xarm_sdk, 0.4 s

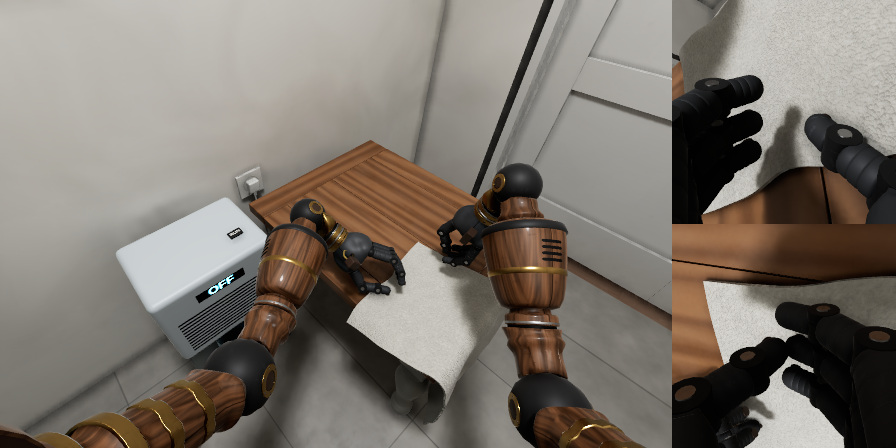R 634 -231 513, 17 22 -96, -58 -77 -28, 0, tips 0 -7 143, 23 5 146, 0 8 147, -23 5 146. L 564 -96 482, -30 -79 -53, -38 61 -69, 26, tips 0 22 145, 23 -21 146, 0 -21 146, -23 -21 146. Head 3 46. Camera 130 4 1104, 70 3 -72, 5 -100 0
right.set_servo_cartesian([633.9, -230.8, 513.4, -163.9, -0.1, -36.8])
right.set_gripper_position(0)
right.move_thumb(0.0, -6.7, 143.1)
right.move_index(23.0, 4.6, 145.7)
right.move_middle(0.0, 8.3, 147.2)
right.move_ring(-23.0, 4.7, 145.7)
left.set_servo_cartesian([564.0, -96.1, 481.8, -127.6, -29.0, 179.6])
left.set_gripper_position(172)
left.move_thumb(0.0, 22.2, 144.7)
left.move_index(23.0, -21.3, 146.2)
left.move_middle(0.0, -21.0, 146.4)
left.move_ring(-23.0, -21.2, 146.2)
head.move(2.8, 45.7)

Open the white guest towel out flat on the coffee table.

right.set_servo_cartesian([631.8, -225.9, 499.1, -158.7, 0.0, -40.1])
right.set_gripper_position(52)
right.move_thumb(0.0, -16.5, 144.4)
right.move_index(23.0, 14.8, 146.8)
right.move_middle(0.0, 15.2, 147.3)
right.move_ring(-23.0, 14.9, 146.8)
left.set_servo_cartesian([564.1, -96.3, 479.8, -127.6, -29.0, 179.7])
left.set_gripper_position(211)
left.move_thumb(0.0, 27.4, 145.8)
left.move_index(23.0, -21.2, 146.2)
left.move_middle(0.0, -21.6, 146.6)
left.move_ring(-23.0, -21.1, 146.3)
